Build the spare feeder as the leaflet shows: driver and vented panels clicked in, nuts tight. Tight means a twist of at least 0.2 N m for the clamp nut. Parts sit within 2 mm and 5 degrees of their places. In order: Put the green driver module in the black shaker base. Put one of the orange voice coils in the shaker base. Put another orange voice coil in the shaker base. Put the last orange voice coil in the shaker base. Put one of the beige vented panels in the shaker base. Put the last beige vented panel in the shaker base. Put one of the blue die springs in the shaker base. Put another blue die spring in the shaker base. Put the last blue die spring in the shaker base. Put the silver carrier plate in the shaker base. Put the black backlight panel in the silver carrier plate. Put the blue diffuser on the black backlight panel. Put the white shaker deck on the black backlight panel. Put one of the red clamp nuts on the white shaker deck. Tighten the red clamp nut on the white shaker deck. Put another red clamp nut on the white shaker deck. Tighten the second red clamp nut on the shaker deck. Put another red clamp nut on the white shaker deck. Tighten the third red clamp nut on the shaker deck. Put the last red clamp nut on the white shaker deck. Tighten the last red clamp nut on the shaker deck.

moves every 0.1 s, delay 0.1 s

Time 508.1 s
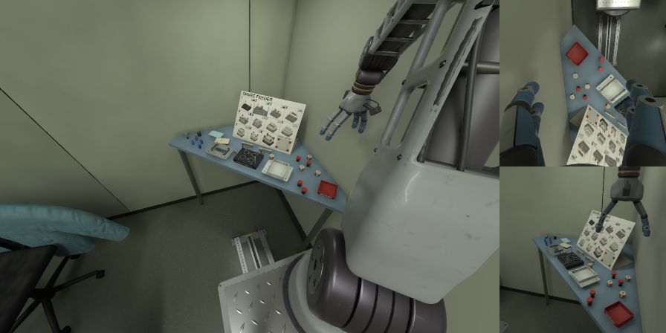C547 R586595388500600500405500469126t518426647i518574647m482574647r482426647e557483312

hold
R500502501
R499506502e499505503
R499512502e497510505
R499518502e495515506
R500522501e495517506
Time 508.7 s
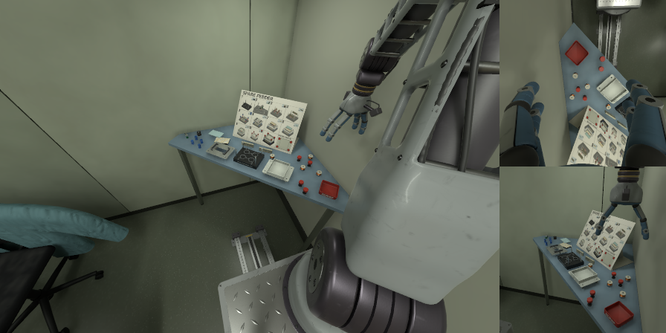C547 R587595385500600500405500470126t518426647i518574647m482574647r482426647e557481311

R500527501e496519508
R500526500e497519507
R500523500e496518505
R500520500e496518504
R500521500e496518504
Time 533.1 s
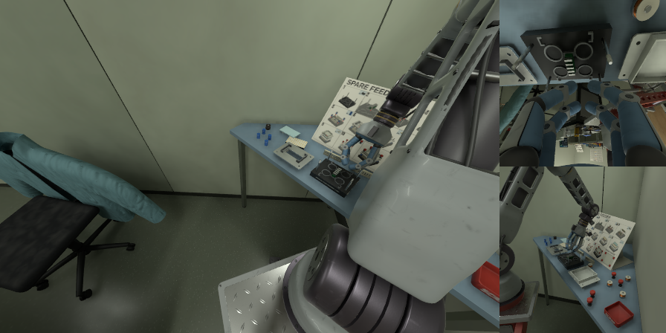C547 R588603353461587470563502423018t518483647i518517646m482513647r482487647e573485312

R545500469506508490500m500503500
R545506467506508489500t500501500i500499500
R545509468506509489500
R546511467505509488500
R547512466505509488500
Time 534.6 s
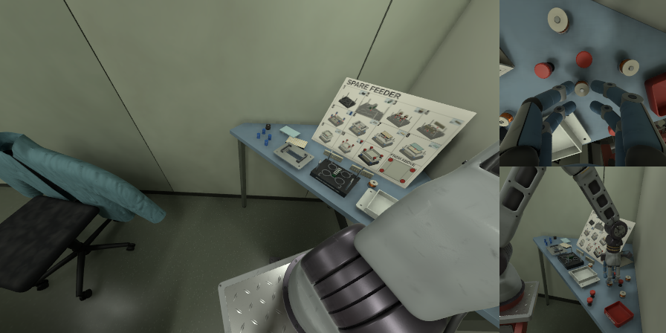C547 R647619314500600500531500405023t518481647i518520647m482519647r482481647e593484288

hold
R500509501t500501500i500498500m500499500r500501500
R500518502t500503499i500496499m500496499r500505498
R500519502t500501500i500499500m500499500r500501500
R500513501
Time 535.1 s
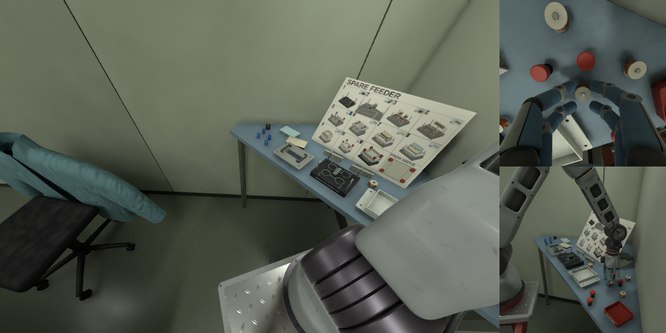C547 R647624315500600500531500405019t518482646i518518646m482517646r482483646e595486289

R500507501
Rr500499500
R500500500
hold
Rt500502500i500499500m500499500r500502500
Rt500505500i500495500m500495500r500505500
Rr500505500
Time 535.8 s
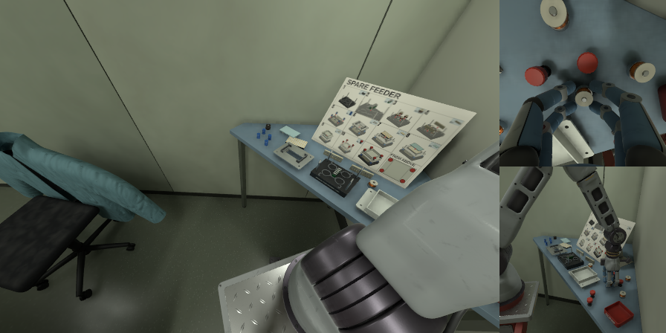C547 R647626315500600500531500405019t518483647i518518646m482517646r482483647e597488290

Rt500505500i500495500m500495500r500505500
Rt500505500i500495500m500495500r500505500
Rt500505500i500495500m500495500r500505500
Rt500505500i500495500m500495500r500505500
Rt500505500i500495500m500495500r500505500
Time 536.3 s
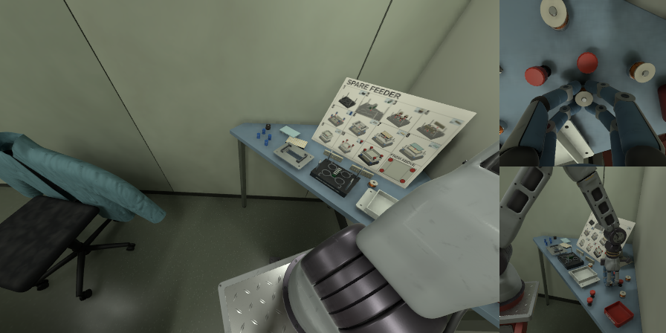C547 R647626315500600500531500405003t518491647i518510647m482509647r482490647e597488290

R500499500t500504500i500495500m500495500r500505500
R499496500t500502499i500496498m500496498r500504498
R499491499t500507497i500490496m500490496r500510496
R500483500t500506498i500492497m500492497r500508497
R500479501
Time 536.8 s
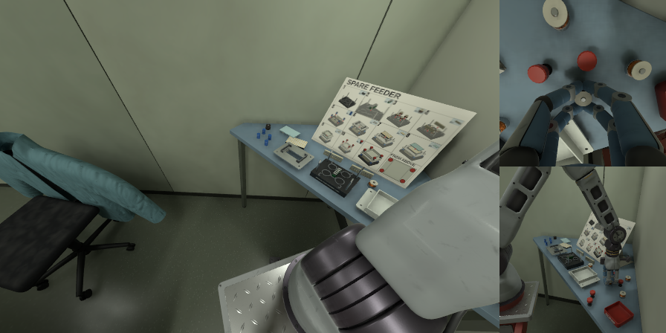C547 R646624315500600500531500405000t518495647i518507647m482506647r482494647e596487290

R500485501t500506497i500491496m500491496r500509496
R500494500m500490496
Rt500507496i500489495m500489495r500511495
Rt500509496i500487494m500487494r500513494
R499498501t500510496i500485493m500485493r500515493
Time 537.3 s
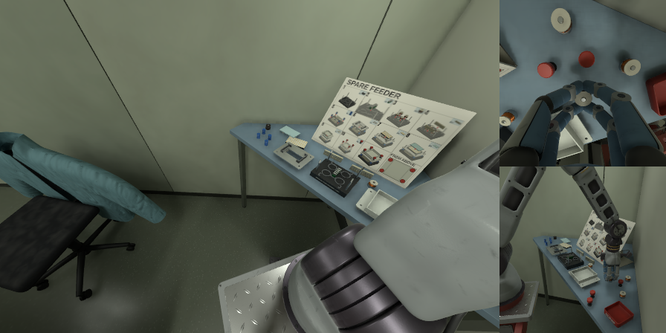C547 R646619315500600500531500405000t518495646i518507647m482506647r482495647e592484288

R491490505
R481482511
R469479519t500509496i500487494m500486494r500513494
R459481525m500487494
R453480528500501500500
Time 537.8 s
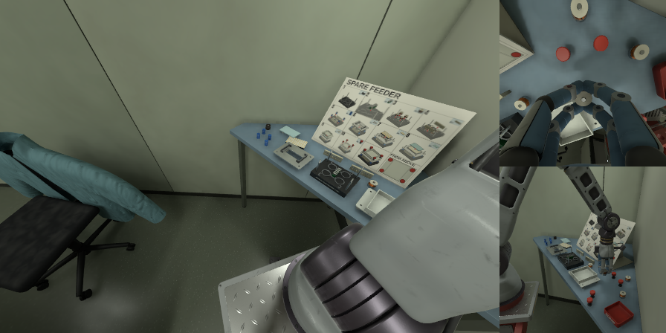C547 R637612321500600500531500405000t518495647i518507647m482506647r482495647e584480288

R453480528
R452480528
R452481527501501501500
R452483527
R454486527500501501500
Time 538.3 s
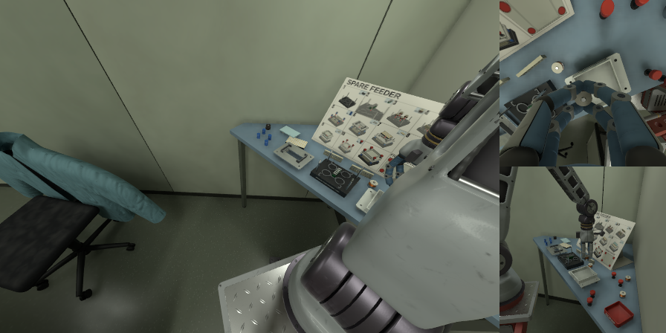C547 R611602335501600500530500404000t518495647i518507647m482506647r482495647e566473287

R456491525
R459497523
R464506520
R470514518
R477522514501501501500
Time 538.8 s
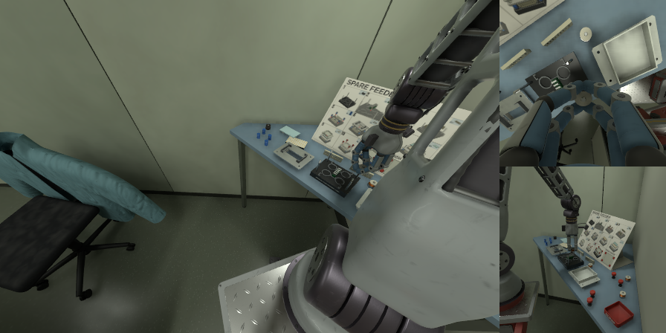C547 R590600347501600500529499404000t518495647i518507647m482506647r482495647e556471288

R482528509
R489531505
R494529503
R498518501500500500500
R499507500
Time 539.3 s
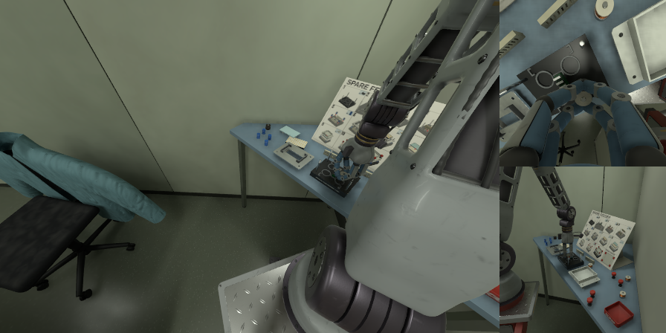C547 R582615350500600500528500404000t518495647i518507647m482506647r482495647e558475299

hold
hold
R500502500
R500505500
R500506500
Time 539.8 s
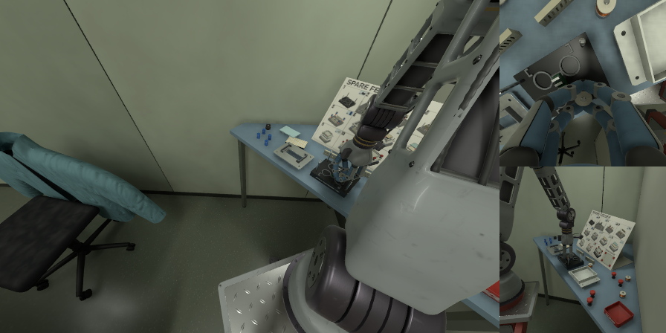C547 R582616350500600500528500404000t518495647i518507647m482506647r482495647e559476301

R501506501
R501506501
R501505500
R500503499
Rt500508496r500512494
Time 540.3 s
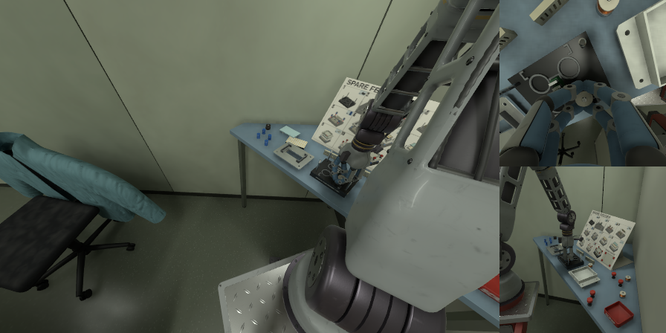C547 R583619350500600500528500404000t518495647i518507647m482506647r482495647e560477304

hold
hold
R500500500
Rt500504497i500492496m500492496r500507496
Rt500496499i500501498m500502498r500498498
R500500501t500491500i500508500m500508500r500491500
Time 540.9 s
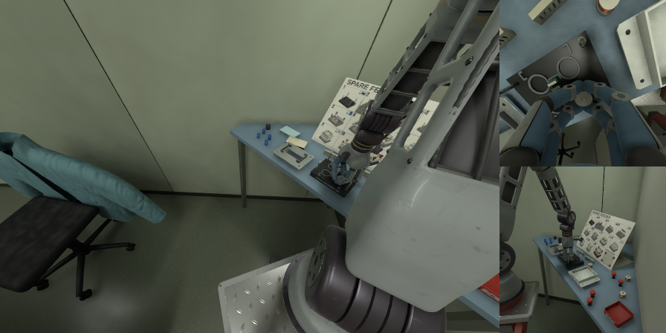C547 R583620350500600500528500404000t518495647i518506647m482506647r482495647e560477304

Rt500491500m500508500r500491500
R500500500i500507501m500507501
hold
hold
hold
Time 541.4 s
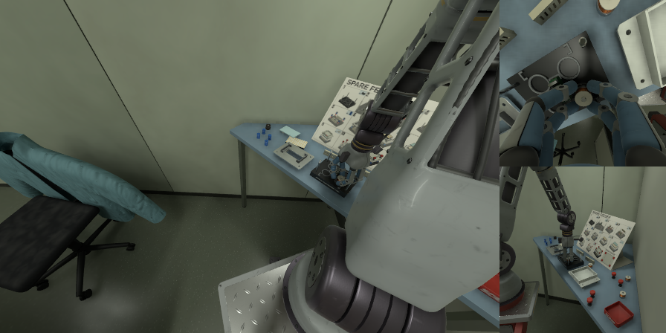C547 R583620350500600500528500404014t518485646i518515647m482515647r482485646e560478304

hold
R500497500
R499485501
R499471501
R502462500500498500500
R506461496500495500500
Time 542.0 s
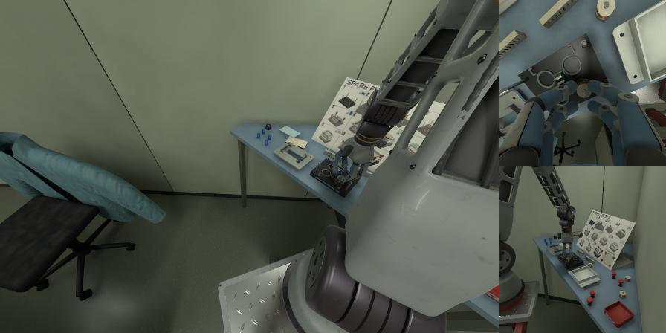C547 R583611351500600500528500404015t518485646i518515647m482515647r482485646e558475299

R516467490500492500500
R525476484500490500500
R536487476499487500500
R543494471499484500500
R547501469500482500500
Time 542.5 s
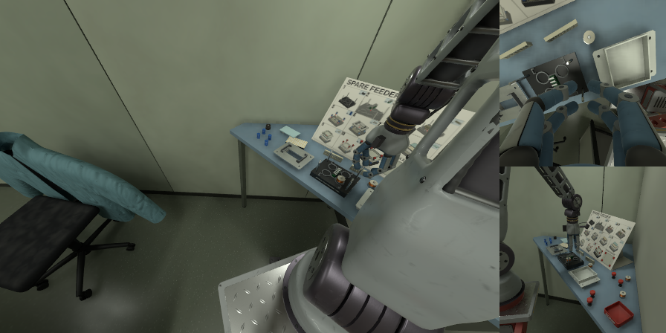C547 R595598343500600500546500411015t518485646i518515647m482515647r482485646e556471287

R547506469500480500500
R547511469500480499500
R546514469499480499500
R545515469499479499500
R545515469500479499500
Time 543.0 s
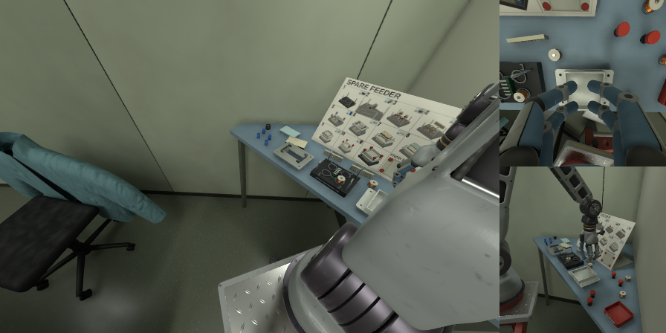C547 R620603327499600500574501433015t518485646i518515647m482515647r482485646e567473285

R546514469500479499500
R547513469500480499500
R546514469499481499500
R545515469499481499500
R545515470500482500500
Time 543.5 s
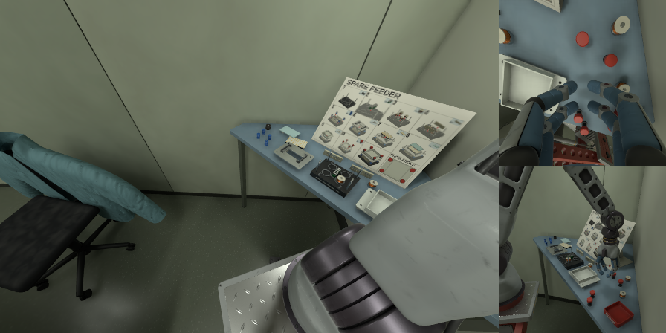C547 R645610311500600500593500463015t518485646i518515647m482515647r482485646e584478283

R543515472500484500500
R534518478500487499500
R523519485499491499500
R512513492
R504505498500499499500
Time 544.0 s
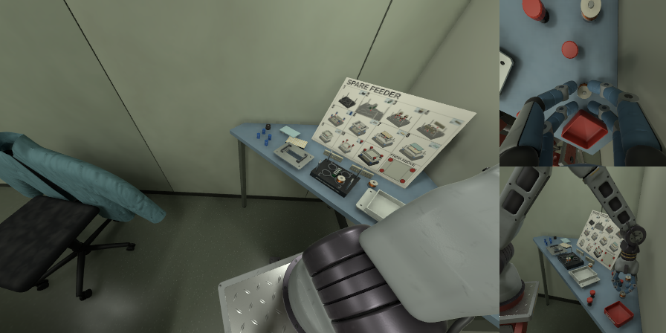C547 R663619300499600500599501486015t518485646i518515647m482515647r482485646e600487281

hold
hold
R498507498t500498500i500502500m500502500r500498500
R496514497t500497500i500503500m500503500r500497500
R497517498
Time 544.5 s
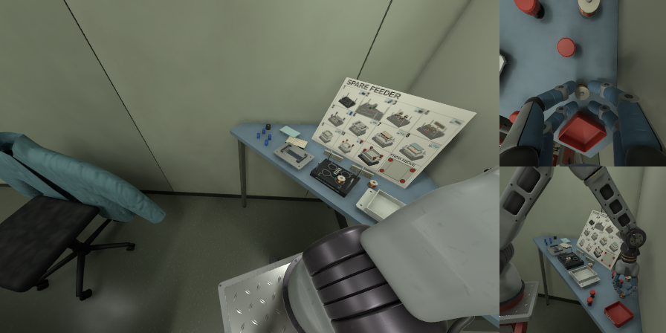C547 R663622299500600500599500486017t518484646i518516647m482516647r482484646e602488280

R498513499
R500508499
hold
hold
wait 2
Rt500501500i500498500m500497500r500501500
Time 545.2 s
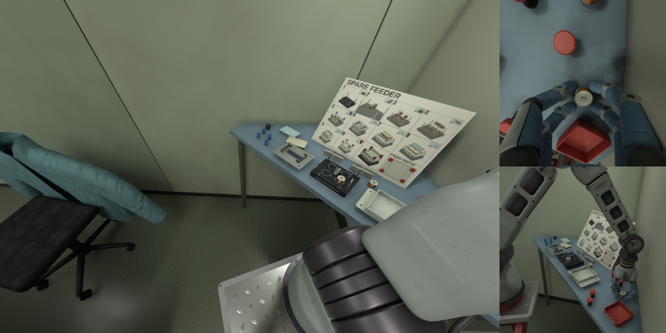C547 R662626298500600500599500486020t518482646i518518647m482518647r482482646e604491281

Rt500504500i500495500m500494500r500505500
Ri500495500
Rt500504500i500495500m500494500r500505500
Rt500504500i500495500m500494500r500505500
Rt500504500i500495500m500494499r500505500
Rt500504500i500494500m500494499r500505500
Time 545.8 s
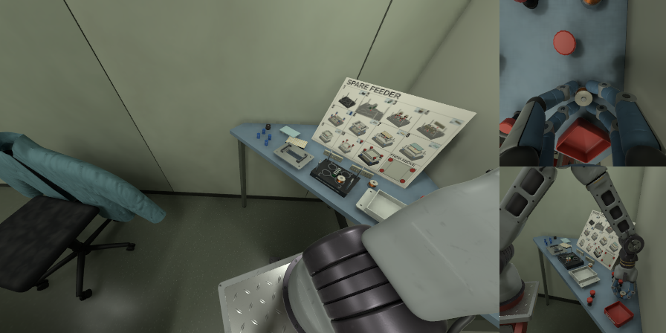C547 R662626298500600500599500486009t518487646i518512647m482511647r482488647e604490281

Rt500504500i500494500r500505500
Rt500504500m500497500r500505500
Rt500504500
Rt500501500i500496499m500497499r500503499
R500496500t500504498i500491496m500492496r500508496
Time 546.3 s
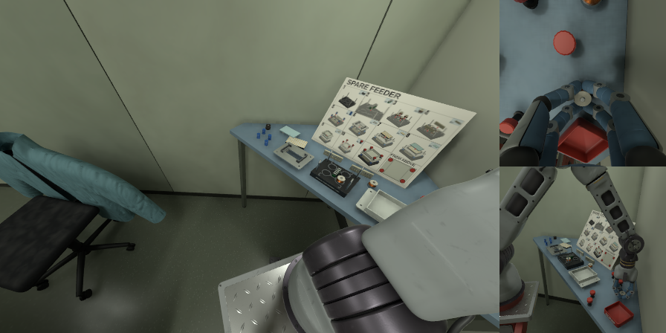C547 R662626298500600500599500486000t518493647i518507648m482507647r482493647e604490281

R500491500i500492496r500507496
R500483501t500505498i500491496m500491497r500509497
R500479502t500506498i500491496m500490496r500510496
R500484501t500507497i500489495m500489495r500511495
R500494500t500508496i500488494m500488494r500512494
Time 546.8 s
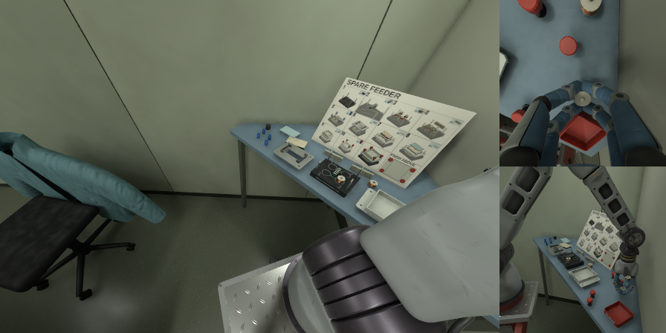C547 R662619299500600500599500486000t519493647i518505647m482505647r482494647e601488280

R500499500t500508496i500487493m500486493r500514493
Rt500509496i500485493m500485493r500515493
R498498501500499500500
R491492507500495500500i500486493
R483484515500489500500
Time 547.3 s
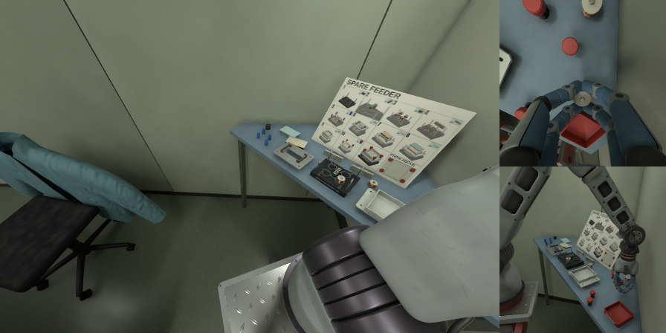C547 R661618299500600500599500487000t519493646i518504647m482505647r482494647e600487280

R473482524500482500500
R465485531500477500500
R459487537500474500500
R457487539500473501500
R458485539500471501500
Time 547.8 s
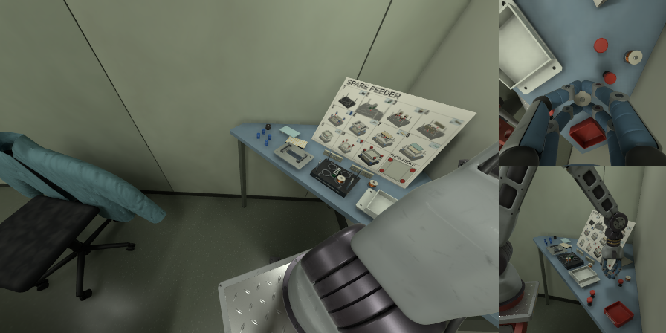C547 R644610314501600500597499525000t519493646i518504647m482505647r482494647e587480284

R459483539500470501500
R459484538500469500500
R459486536500469501500
R458486537500468501500
R457487539501468501500
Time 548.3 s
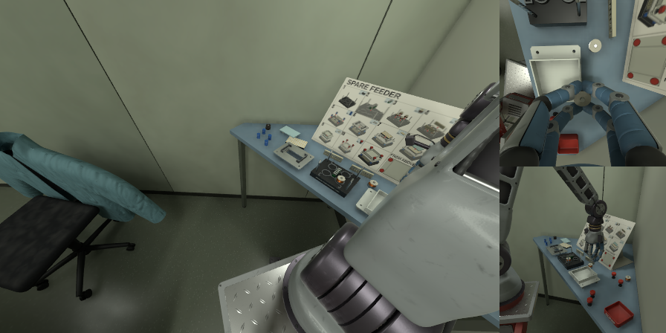C547 R622602333500600499569500572000t519493646i518504647m482505647r482494647e571475288

R457490540501468501500
R459493539500469501500
R459498539500470501500
R459503537501471501500
R461510535501473500500
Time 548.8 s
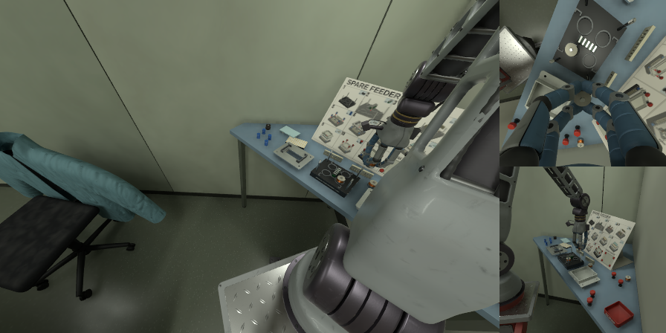C547 R599599353500600499519501598000t519493646i518504647m482505647r482494647e561473293

R465516533500476500500
R471524526500479501500
R478529518501482501500
R487531512501486501500
R494529508500490500500
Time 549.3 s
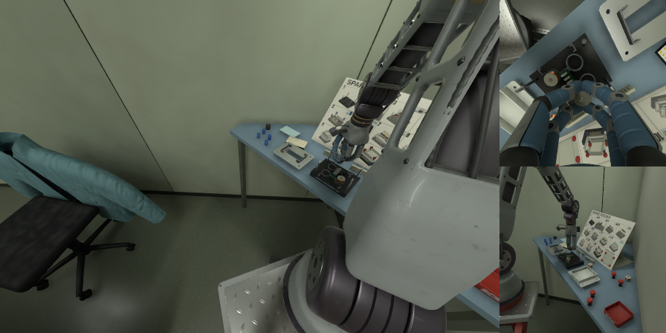C547 R583610367500600500479500598000t519493646i518504647m482505647r482494647e558478306

R498518504500494500500
R499506500
hold
hold
hold
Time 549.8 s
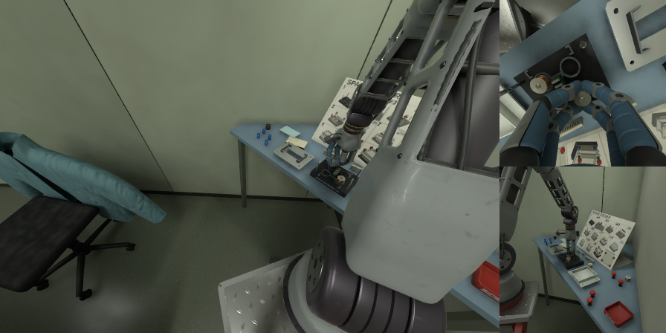C547 R582616368500600500472500596000t519493646i518504647m482505647r482494647e560481312

hold
R500502501
R500503502
R500505502
R500505501
R500506501
R500505501
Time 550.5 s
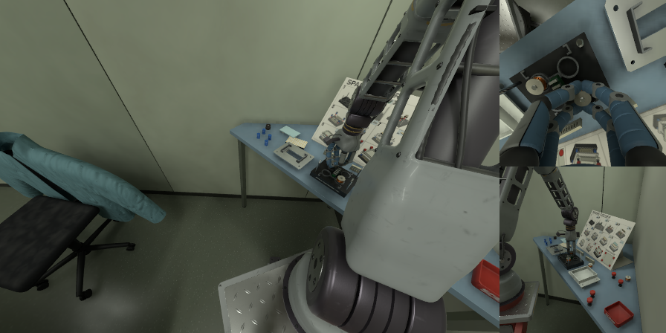C547 R582618369500600500472500596000t519493646i518504647m482505647r482494647e560482313

hold
hold
hold
R500500500t500507497i500488494m500488494r500513494
Rt500501498i500497497m500497497r500504497
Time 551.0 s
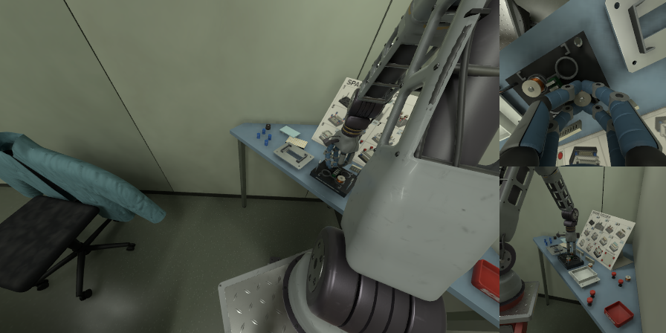C547 R582620369500600500472500596000t519493646i518504647m482505647r482494647e561483314

R500500501t500494500i500507499m500506499r500495499
Rt500492500i500510500m500510500r500491500
Ri500509501
hold
hold
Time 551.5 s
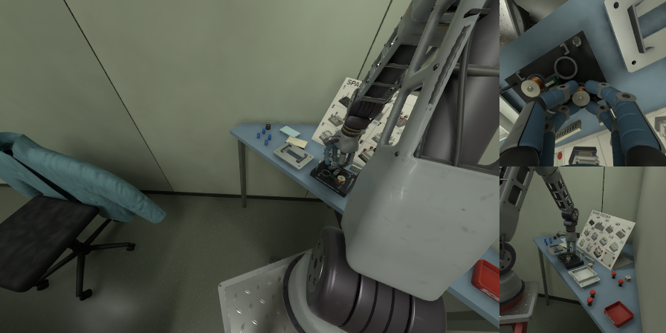C547 R582620369500600500472500596011t519486646i518512646m482513646r482487646e561483315

hold
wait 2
R499492500
R499479500
R502470500500499500500
R507470499500497500500
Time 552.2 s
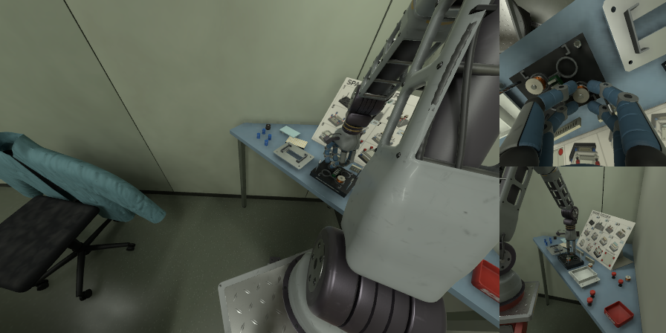C547 R582616369500600500472500596014t519485646i518514647m482515647r482485647e559481312

R518474493500492500500
R530479483500485500500
R539482476500479500500
R542483474500476500500
R541486476500476500500
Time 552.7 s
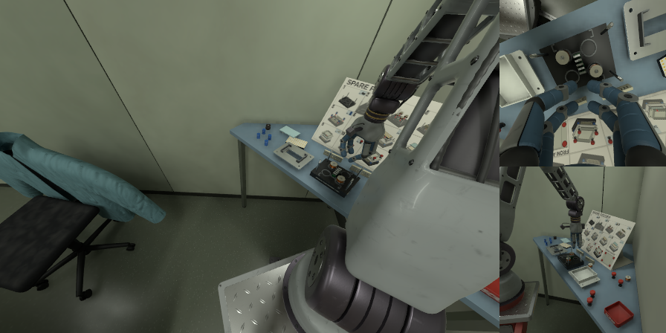C547 R594603363500600500453500588014t519485646i518514647m482515647r482485647e561476301

R536492478499479500500
R531502482499481499500
R525513486500483499500
R519524489500483500500
R514532492500483500500
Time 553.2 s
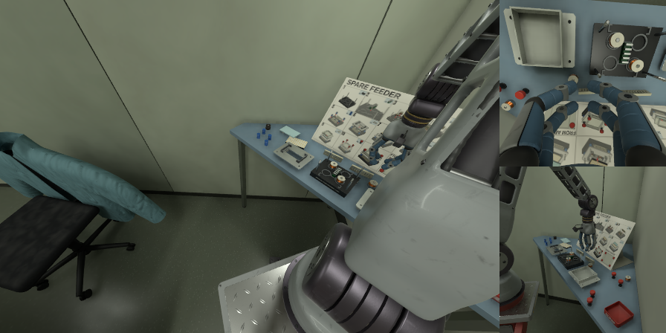C547 R612601353500600501424499565014t519485646i518514647m482515647r482485647e568476297

R509536496500484499500
R506536498500487499500
R503527499500492499500
hold
R499502500
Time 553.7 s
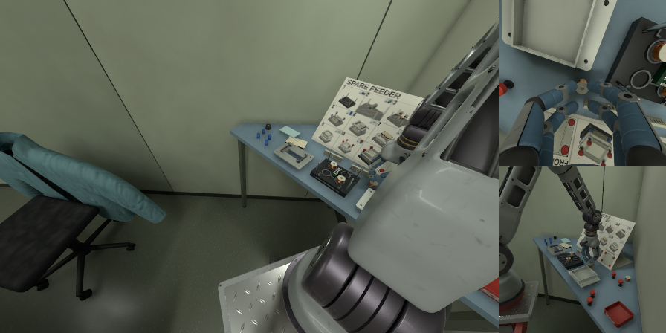C547 R617618351500600500410500544014t519485646i518514647m482515647r482485647e577483305

hold
R500500500
R500501499500503500500t500497500i500504500m500503500r500497500
R499504499500508500500
R499509499500509500500i500503500
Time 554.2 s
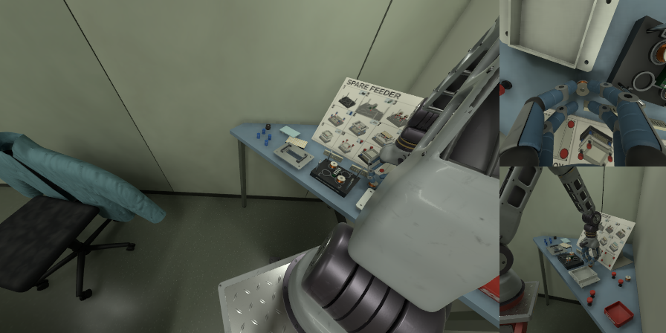C547 R616619351500600500411500545015t519484646i518515647m482516647r482484647e577483305

R499514499500506500500
R499515499
R500513499
R500508499
R500504500
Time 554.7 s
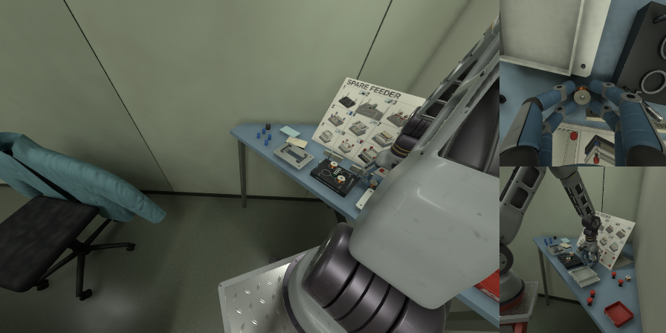C547 R616625350500600500415500553020t519482646i518518647m482518647r482482647e580486308

hold
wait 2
Rt500503500i500496500m500496500r500504500
Rt500504500i500495500m500495500r500506500
Rt500504500i500495500m500495500
Rt500504501i500495500m500495500r500506500
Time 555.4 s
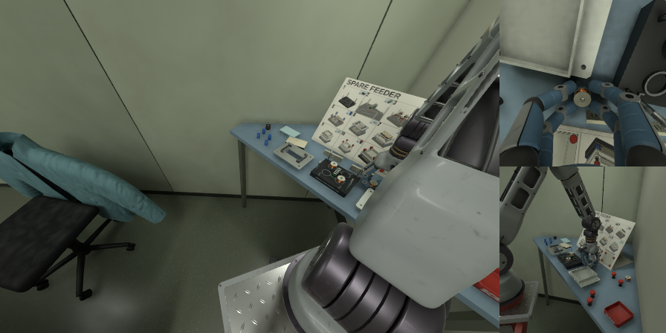C547 R616626350500600500415500553015t519484646i518515647m482516647r482485647e580486308

Rt500504501i500495500m500495500r500506500
Rt500505500i500495500m500495500r500506500
Rt500506500i500494500m500494500r500506500
Rt500506500i500494500m500494500
R500498500t500502499i500497499m500497499r500504498
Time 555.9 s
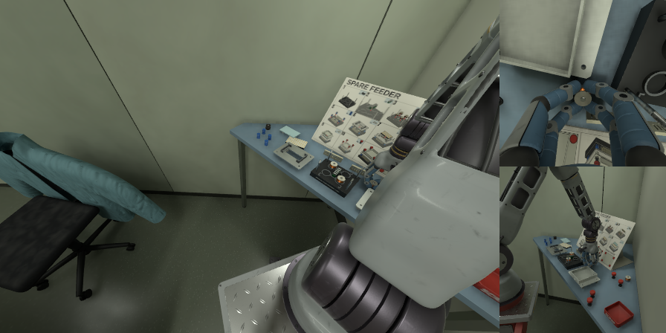C547 R616626350500600500415500553001t519491647i518508647m482509647r482493647e580486308

R500495499t500506497i500491496m500491496r500510496
R500488500r500509496
R501481501t500507497i500491496m500490496r500510496
R501481501t500507497i500490495m500489495r500511495
R501490500t500508497i500488495m500488495r500512495
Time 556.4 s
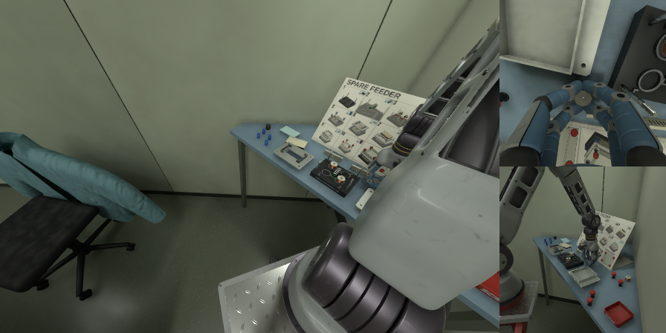C547 R616621350500600500415500553000t519494646i518506647m482507647r482495647e578484306

R501497500t500509496i500487494m500487494r500513494
Ri500486494m500486493r500514493
Rt500510496i500485493m500485493r500515493
R499492501
R497479501500498500500
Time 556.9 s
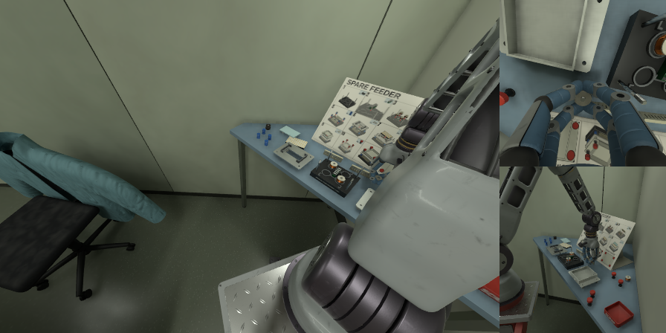C547 R617619350500600500415500553000t519494647i518506647m482506647r482495647e577483305

R492467503500497500500
R484462506500496500500
R476463509500495500500
R471467511500494501500
R470476511499494501500
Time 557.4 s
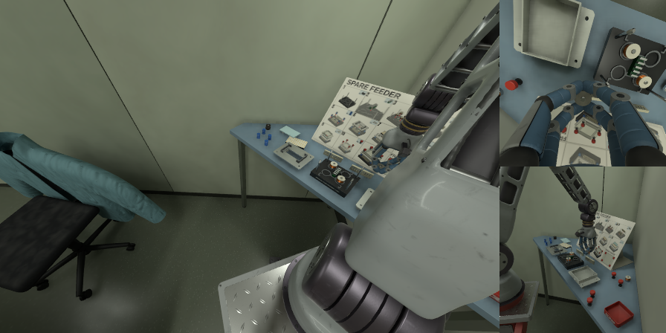C547 R610603353501600501412500548000t519495647i518506647m482506647r482495647e567476297

R472486510499495500500
R475498508500496500500
R479510506500497501500
R483523506500496501500
R488535505500496500500
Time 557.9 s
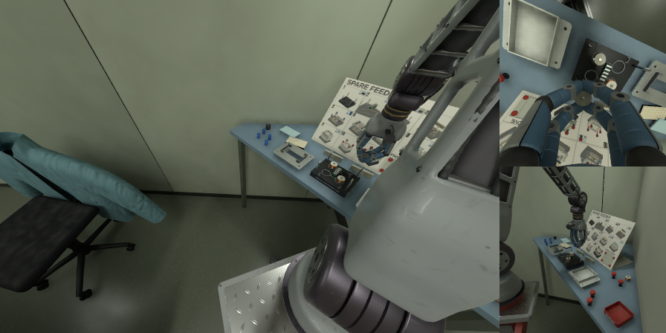C547 R596598357500600500408500540000t519495647i518506647m482506647r482495647e560474295

R491539503501496500500
R495537501501497500500
R497526500500498500500
R499512500
hold
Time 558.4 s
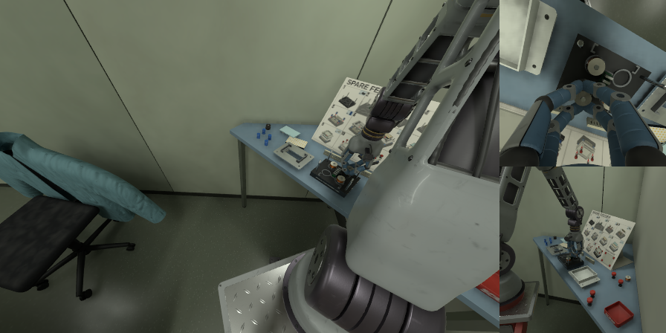C547 R592616358500600500406500534000t519495647i518506647m482506647r482495647e564479306

hold
R500500500
R500501499
R500503499
R500504499
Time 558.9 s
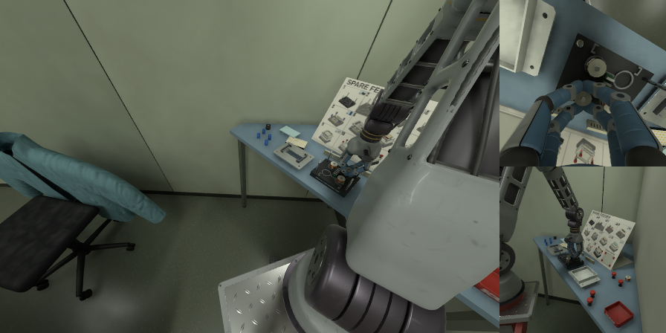C547 R592617358500600500406500534000t519495647i518506647m482506647r482495647e564480307

R500505499
R500506500
R500506501
R500504500
hold
